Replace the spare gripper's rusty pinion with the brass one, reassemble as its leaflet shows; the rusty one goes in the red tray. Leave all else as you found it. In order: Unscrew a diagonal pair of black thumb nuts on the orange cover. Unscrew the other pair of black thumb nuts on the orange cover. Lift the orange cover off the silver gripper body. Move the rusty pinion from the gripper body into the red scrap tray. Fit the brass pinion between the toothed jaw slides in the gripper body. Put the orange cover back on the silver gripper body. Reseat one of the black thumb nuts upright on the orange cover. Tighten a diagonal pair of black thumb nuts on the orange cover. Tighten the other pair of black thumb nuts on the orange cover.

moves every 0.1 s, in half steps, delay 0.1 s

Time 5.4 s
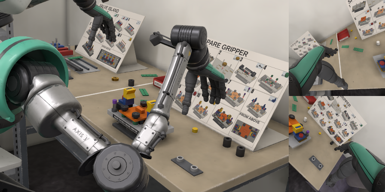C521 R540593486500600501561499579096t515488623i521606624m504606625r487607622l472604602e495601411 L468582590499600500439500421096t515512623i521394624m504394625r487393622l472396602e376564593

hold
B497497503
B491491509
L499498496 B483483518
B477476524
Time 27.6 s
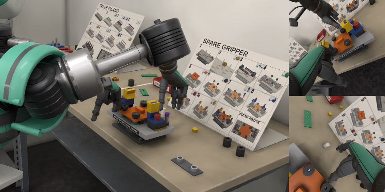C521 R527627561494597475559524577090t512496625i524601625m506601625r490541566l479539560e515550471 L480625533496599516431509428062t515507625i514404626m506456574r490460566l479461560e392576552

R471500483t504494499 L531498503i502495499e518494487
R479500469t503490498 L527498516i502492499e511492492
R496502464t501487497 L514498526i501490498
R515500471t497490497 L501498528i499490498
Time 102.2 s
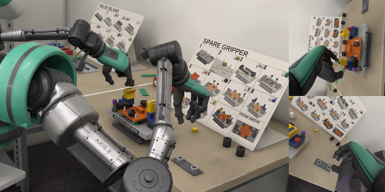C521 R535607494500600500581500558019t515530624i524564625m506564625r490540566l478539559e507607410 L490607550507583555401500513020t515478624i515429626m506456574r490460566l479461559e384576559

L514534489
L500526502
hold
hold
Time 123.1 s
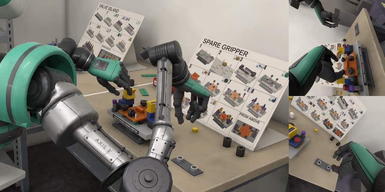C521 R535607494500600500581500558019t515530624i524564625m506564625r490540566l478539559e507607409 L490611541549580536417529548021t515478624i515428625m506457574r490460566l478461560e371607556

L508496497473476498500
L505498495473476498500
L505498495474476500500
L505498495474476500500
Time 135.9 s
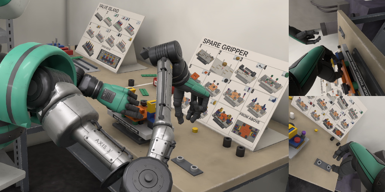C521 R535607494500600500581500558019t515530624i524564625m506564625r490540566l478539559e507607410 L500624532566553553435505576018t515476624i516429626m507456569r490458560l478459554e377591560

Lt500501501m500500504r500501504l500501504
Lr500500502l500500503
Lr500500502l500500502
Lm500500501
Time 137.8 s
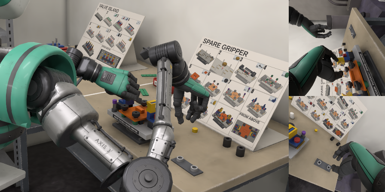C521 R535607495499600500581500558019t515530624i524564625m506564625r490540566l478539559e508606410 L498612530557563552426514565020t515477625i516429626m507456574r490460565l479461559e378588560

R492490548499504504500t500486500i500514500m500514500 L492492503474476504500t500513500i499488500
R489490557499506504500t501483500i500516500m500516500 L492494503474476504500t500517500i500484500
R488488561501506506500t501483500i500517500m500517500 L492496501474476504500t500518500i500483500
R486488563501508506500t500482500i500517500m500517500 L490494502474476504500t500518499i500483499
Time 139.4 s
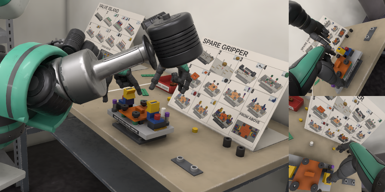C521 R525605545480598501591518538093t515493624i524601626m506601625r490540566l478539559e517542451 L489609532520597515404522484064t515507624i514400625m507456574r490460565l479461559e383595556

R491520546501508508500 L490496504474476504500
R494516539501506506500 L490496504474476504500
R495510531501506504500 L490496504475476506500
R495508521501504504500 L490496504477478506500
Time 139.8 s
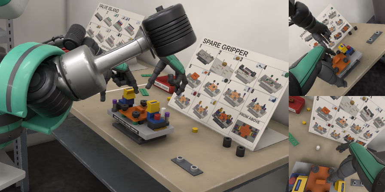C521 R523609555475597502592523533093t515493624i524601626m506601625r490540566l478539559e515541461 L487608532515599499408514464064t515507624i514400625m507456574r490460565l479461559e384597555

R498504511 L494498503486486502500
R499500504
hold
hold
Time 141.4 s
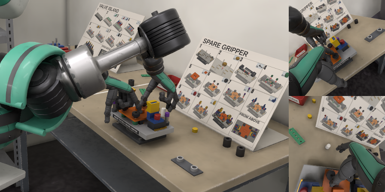C521 R518627563474597502591524533096t504486621i524601626m506601625r490540566l478539559e514546471 L492625528514599492411509454068t515507624i512392622m507456574r490460565l479461559e386604551

R525498528t515511505 L481502471i504511504
R535502516t509515505 L473502484i501512504
R534502496t503513503 L474502502i499508502
R523498482t497502500 L480498513i498501500
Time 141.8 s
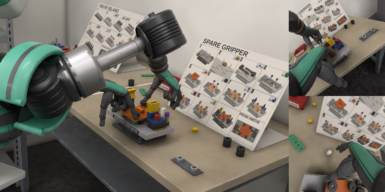C521 R523627567474597502592524532089t521496626i524601626m506601625r490540566l478539559e513548476 L487625523514599492411509455063t515507624i517403626m507456574r490460565l479461559e384606551

R511498470t494497499 L486498527i498497499
R501498467 L495498531
R489498469t497497499 L508500535i499495499
R476500476t497494499 L519500529i499493498
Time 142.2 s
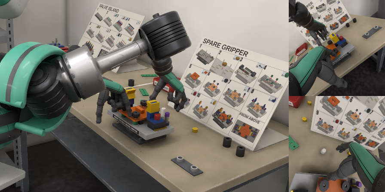C521 R524627561474597503592523532085t518501626i524601626m506601625r490540566l478539559e515547470 L486625529514599491411509456061t515508624i515407627m507456574r490460565l479461559e381606552

R465502487t496490498 L525500516i499489497
R466500504t500489498 L528498497i501490497
R473498521t503491498 L523496480
R483498531t505494499 L514496465i503492498
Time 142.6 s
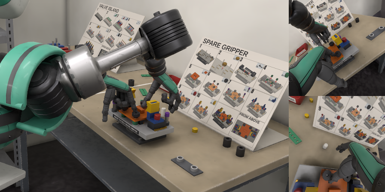C521 R519627560474597502592524532093t509492624i524601626m506601625r490540566l478539559e515546469 L490625531514599492411508454065t515508624i512400625m507456574r490460565l479461559e384605551

R498498537t509497500 L503498457e513496494
R512498535t512504502 L493500459i505502501
R527500526t510509504 L483502470i504508503
R535502513t506512504 L475502484i502511504
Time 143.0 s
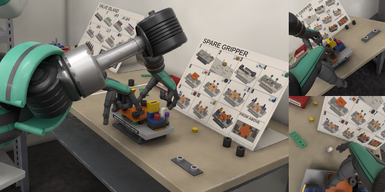C521 R520627567474597502592524532096t519485622i524601626m506601625r490540566l478539559e513547476 L490625523514599492411509455068t515507624i517392623m507456574r490460565l479461559e386605550

R530502495t501510503 L474502504i500509503
R519498481t498507502 L479500518i499506502
R509496470t496501500 L486498529i498502501
R499498468t495499500 L498498535i497499500
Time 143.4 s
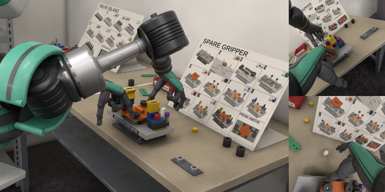C521 R525627564474597502592524532090t519496625i524601626m506601625r490540566l478539559e514547472 L485625526514599491411509455063t515507624i517403626m507456574r490460565l479461559e382606552

R485500472t496497499 L511498533i497497499
R474502476t495493498 L521500527i497493498
R466504489t495489497 L527500514i497488497
R467500508t499488497 L528498495i500489497
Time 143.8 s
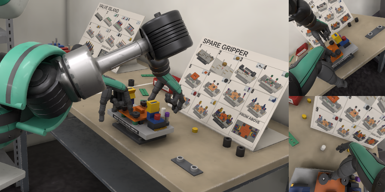C521 R522627559474597502592524532087t513499625i524601626m506601625r490540566l478539559e515546469 L488625531514599491411508455062t515508624i514405627m507456574r490460565l479461559e382605552

R473498523t502490498 L521498478i501491497
R485498533t506492499 L513498465i503493498
R500496536t510497500 L501498457
R514498534t511504503 L491500457i505502501
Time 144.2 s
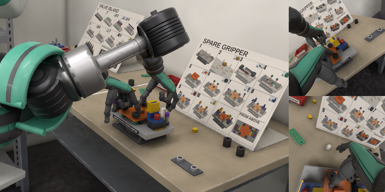C521 R518627564474597502592524532096t510481620i524601626m506601625r490540566l478539559e513546474 L491624527514599492412509454070t515508624i512390621m507456574r490460565l479461559e386604550

R526500522t509509504 L481502469i505507503
R534500511t505512504 L473504484i502509503e485502509
R529500493t501511503 L474504504i500508502
R519500479t498508502 L481500519i498501500
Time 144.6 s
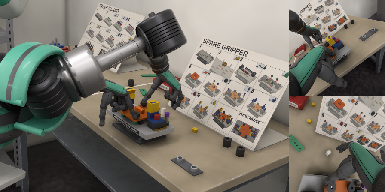C521 R524627567474597502592524532094t520492624i524601626m506601625r490540566l478539559e513548475 L487625523514599492411509455063t515507624i517402626m507456574r490460565l479461559e384605551

R507498470t496502500 L488498528
R497498468t495499500 L497498533i498496499
R483500472t496497499 L511498531i498494498
R470502479t495493498 L522500525i498490497
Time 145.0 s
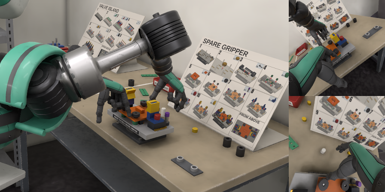C521 R524627561475597503592523531084t517502626i524601626m506601625r490540566l478539559e515547469 L486625529514599491411509455060t515508624i515408627m507456574r490460565l479461559e381605553

R464502494t496489497 L528500510i499488496
R469500509t501488498 L527498491i501488496
R478498524t503490498 L520498476
R487498533t507493499 L512498462i504491497
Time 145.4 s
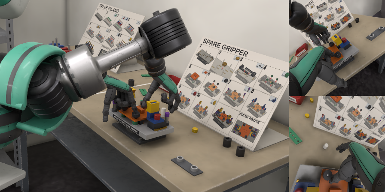C521 R518627561474597502592524532096t506489622i524601626m506601625r490540566l478539559e514546471 L491625530514599492411509454066t515508624i511397624m507456574r490460565l479461559e385604551

R502496536t511498501 L499500458i505496499
R516498534t512504503 L489502459i505501501
R528502522t509510504 L479504473i503505502
R534502509t505513505 L472504488i501507502
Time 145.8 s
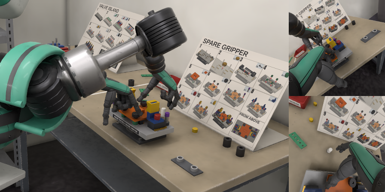C521 R521627567474597502592524532096t519485622i524601626m506601625r490540566l478539559e513547476 L489625523514599492411509455067t515507624i517395624m507456574r490460565l479461559e386605550

R527500491t501510503 L475500508i500503500
R516498477t497505501 L481498521i499499499e478496516
R504498461t496501500 L487498535i498497499
R497500456t495498499 L493500544i497495498
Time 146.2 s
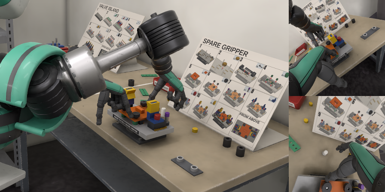C521 R525627564474597502592524532090t519496625i524601626m506601625r490540566l478539559e514547474 L485625526514599491411509455063t515508624i517403627m507456574r490460565l479461559e382606552

R495500470t495495499 L499498531
R494500487t494492498 L500498512i498493497
Rt498498499 Li499497499
L500500500i500497499
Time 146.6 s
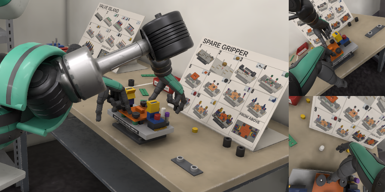C521 R524627559474597502592524532094t514492624i524601626m506601625r490540566l478539559e516547468 L485625531514599491411509455064t515508624i515402626m507456574r490460565l479461559e380605553

Rt501500500
Rt501500500
R494498499 L508500501
R481498497 L521500505
R474498500 L529500501
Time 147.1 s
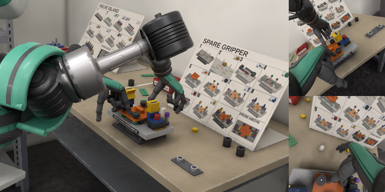C521 R524627559474597502592524532093t515493624i524601626m506601625r490540566l478539559e516547468 L485625531514599491411509455063t515508624i515403626m507456574r490460565l479461559e380605553

R473500509e498502511 L527500493
R477498518 L521500480
R484500527 L515500467i502494499
R495500533t508500501 L505500457i505495499
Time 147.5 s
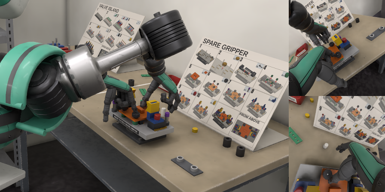C521 R518627561474597502592524532094t508491623i524601626m506601625r490540566l478539559e515546471 L491625530514599492412509454064t515508624i511400625m507456574r490460565l479461559e386604551

R510498535t511503502 L492500455
R523498529t512509504 L482502466i506508503
R535500516t508513505 L473504484i502511504
R535502502t503514504 L469502507i500508503
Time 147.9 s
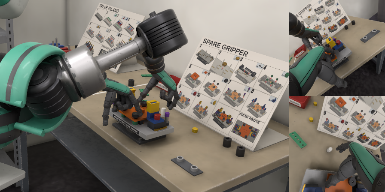C521 R520627567474597502592524532096t520486623i524601626m506601625r490540566l478539559e513548476 L489625523514599492411509455066t515507624i518396624m507456574r490460565l479461559e385606550

R528502485t498509502 L469498523
R515500469t495500500 L476498524i498501500
R503498457t495497499 L488500514i498499499
R498498464t496496499 L496500503i498498499
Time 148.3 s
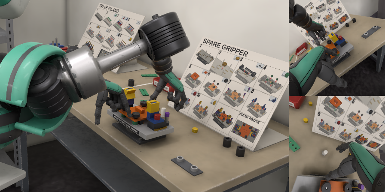C521 R525627563474597502592524532088t518498626i524601626m506601625r490540566l478539559e516548470 L484625527514599491411509455063t515508624i517403626m507456574r490460565l479461559e380606552

R499498480t497494498 Li499496499
Rt499497499
hold
hold
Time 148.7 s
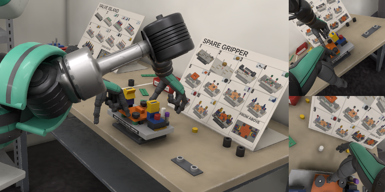C521 R525627559474597502592524532093t515493624i524601626m506601625r490540566l478539559e516547467 L483625527514599491411509455064t515508624i515400626m507456574r490460565l479461559e380606552

hold
L500498500
R494500501 L505498503
R490500502 L507500507
R488498502 L507500507
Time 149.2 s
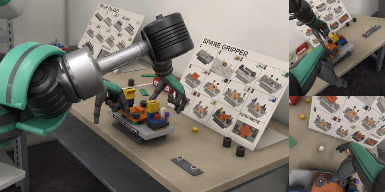C521 R524627559474597502592524532093t515493624i524601626m506601625r490540566l478539559e516547468 L484625527514599491411509455064t515508624i515401626m507456574r490460565l479461559e380606552

R488498502 L508500509i499497499
R488498502 L510500509
R488500502t502499500 L510502511i499493498
R488500502t503498500 L510502513i500490497e503492504
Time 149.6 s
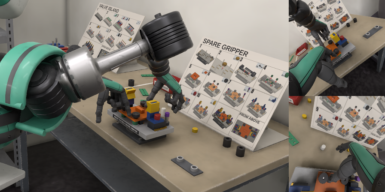C521 R522627559474597502592524532091t513495625i524601626m506601625r490540566l478539559e516547468 L485625528514599491411509455062t515508624i515406627m507456574r490460565l479461559e381606552

R488500502 L510502513i501489497
R488500502t505497500 L512502508i502489497
R489500506t506499500 L511500504i502490497
R489500508t507499500 L511498502
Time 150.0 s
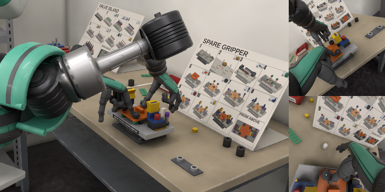C521 R520627559474597502592524532094t511492624i524601626m506601625r490540566l478539559e515546469 L487625531514599491411509455065t515508624i514399625m507456574r490460565l479461559e382605553

R489500510t508500500 L512498502
R492500512t509501501 L512500500i502497499
R496500513 L512500498i502499499
R500500514t508504501 L510500496i501500500
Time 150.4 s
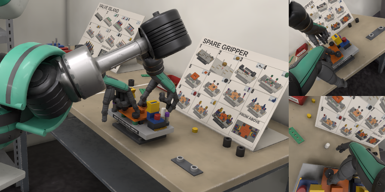C521 R517627561474597502592524532096t514488623i524601626m506601625r490540566l478539559e514546471 L490625531514599491411509455067t515508624i515395624m507456574r490460565l479461559e384604552

R500500514t506507502 L509500494i501500500
R502500514t505508502 L509500492i502500499
R506500511t502509502 L509500490i502501499
R510502509t500508502 L506500487i502500499
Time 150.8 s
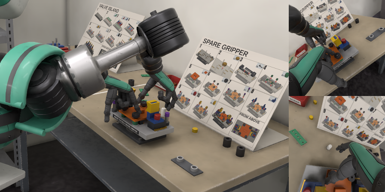C521 R517627564474597502592524532095t521491624i524601626m506601625r490540566l478539559e514546473 L491625530514599492411509455066t515507624i515397625m507456574r490460565l479461559e385604551

R509500507t497506501 L504502485i502499499
R509500507t495506501 L503502483i502498499
R509500507t494505501 L503502483i502498499
R511500504t494504501 L499502484i502499499
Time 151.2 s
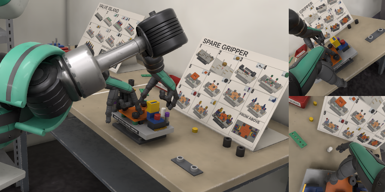C521 R518627566474597502592524532092t521494624i524601626m506601625r490540566l478539559e513547475 L492625529514599492411509454066t515507624i515396624m507456574r490460565l479461559e386604550

R514500502t494503501 L495502485i502499499
R514500502t493502500 L495502483i502500499
R512500500t493500500 L493502483i502501499
R512498496t493500500 L490500489
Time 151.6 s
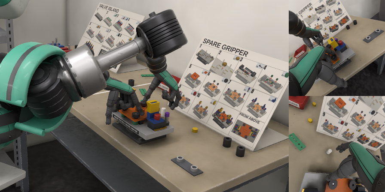C521 R521627567474597502592524532090t518495625i524601626m506601625r490540566l478539559e513548476 L492625526514599491411509455067t515507624i517395624m507456574r490460565l479461559e387604550

R511498494 L491500493
R513498494t492499499 L490500491i499502501
R513498492t491499499 L488498492i498505502
R510498488t491499499 L487498494i497508503
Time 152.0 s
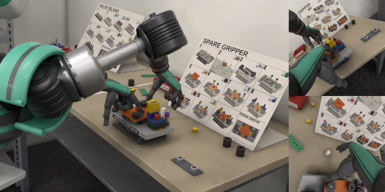C521 R523627567474597502592524531090t516496625i524601626m506601625r490540566l478539559e514548475 L491625524514599491411509455069t515507624i517390622m507456574r490460565l479461559e386605550

R504498487t495497499 L486500498i497511504
R502498488t498496499 L484500501i497512504
R500498490t499495498 L485500505i496509503
R498498490t500494498 L487500510i496508502
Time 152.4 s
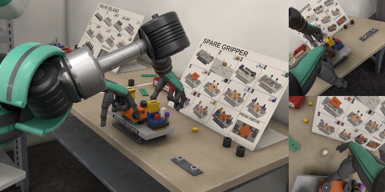C521 R525627564474597502592524532090t510496625i524601626m506601625r490540566l478539559e515548472 L488625523514599491411509456065t515507624i517399625m507456574r490460565l479461559e384606551

R494500489t502495498 L488498512
R494500489t503495499 L488498514i495505501
R492500489t503494499 L488500516
R490498491t502492499 L492498513i496499499
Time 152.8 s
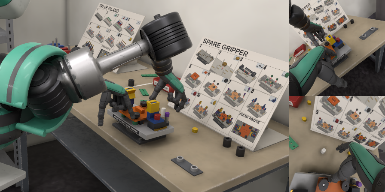C521 R525627562474597502592524532089t513497625i524601626m506601625r490540566l478539559e515547470 L486625525514599491411509456062t515508624i514405627m507456574r490460565l479461559e382606552

R488500490 L496498511i499496499
R486502490t502488497 L497498509i501494499
R485500492t503487497 L497498509i502493499
R485498496t504490497 L500498510i502492498
